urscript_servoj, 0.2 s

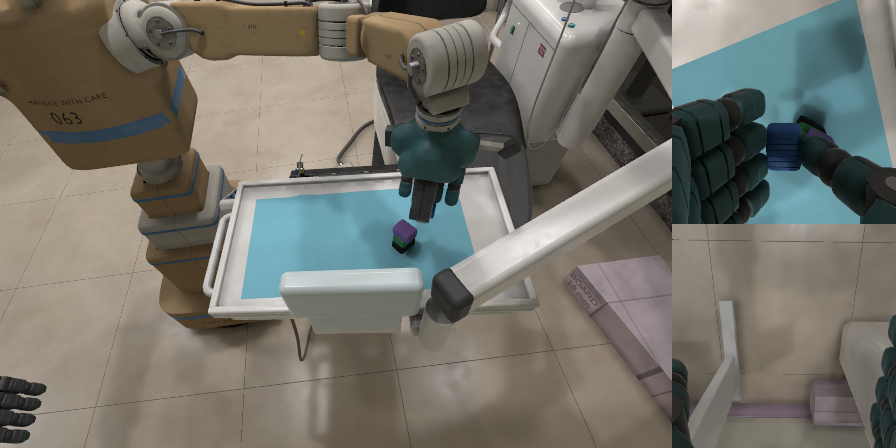R joints 52 14 61 16 -107 -82, 661 -242 724, 0 0 -100, 0 100 0, 156, tips 0 -96 181, 43 93 184, 14 93 184, -14 93 184, -43 93 184. L joints 26 85 71 -101 107 -37, 441 691 945, 1 1 -100, 91 -42 1, 25, tips 0 26 179, 43 -25 183, 14 -25 183, -14 -25 183, -43 -25 183. Torso joints 387. Camera 829 544 1450, -59 -3 -81, 9 99 -10
servoj([0.9002, 0.2510, 1.0642, 0.2785, -1.8703, -1.4286]) # right
rq_move(0) # right
set_thumb([0.000, -0.096, 0.181]) # right
set_index([0.043, 0.093, 0.184]) # right
set_middle([0.014, 0.093, 0.184]) # right
set_ring([-0.014, 0.093, 0.184]) # right
set_little([-0.043, 0.093, 0.184]) # right
servoj([0.4475, 1.4842, 1.2312, -1.7665, 1.8657, -0.6519]) # left
rq_move(215) # left
set_thumb([0.000, 0.026, 0.179]) # left
set_index([0.043, -0.025, 0.183]) # left
set_middle([0.014, -0.025, 0.183]) # left
set_ring([-0.014, -0.025, 0.183]) # left
set_little([-0.043, -0.025, 0.183]) # left
set_torso([0.387])

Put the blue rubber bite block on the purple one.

servoj([0.4831, 1.4817, 1.2480, -1.7658, 1.8941, -0.7824]) # left
rq_move(238) # left
set_thumb([0.000, 0.015, 0.177]) # left
set_index([0.043, -0.020, 0.182]) # left
set_middle([0.014, -0.020, 0.182]) # left
set_ring([-0.014, -0.020, 0.182]) # left
set_little([-0.043, -0.020, 0.182]) # left
